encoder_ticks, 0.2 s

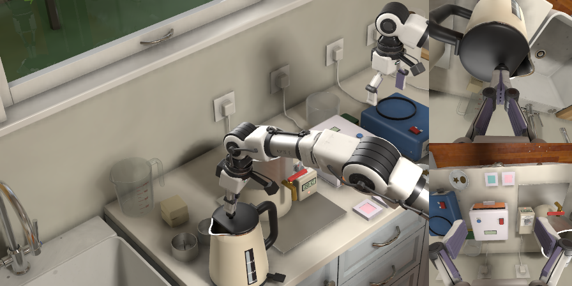R joints 117 -23 3 11 -112 25, 647 23 377, 0 0 -100, 0 100 0, 96. L joints 126 23 49 -15 -63 7, 712 502 242, 20 8 -98, -36 93 0, 0. Torso joints 697. Camera -355 1283 1397, 66 -47 -59, -62 -79 -7
3374,1785,2078,2171,778,2332,96,3485,2309,2606,1874,1333,2123,0,697

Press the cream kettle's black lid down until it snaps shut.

3390,1783,2112,2176,797,2328,96,3477,2310,2601,1877,1332,2121,0,696
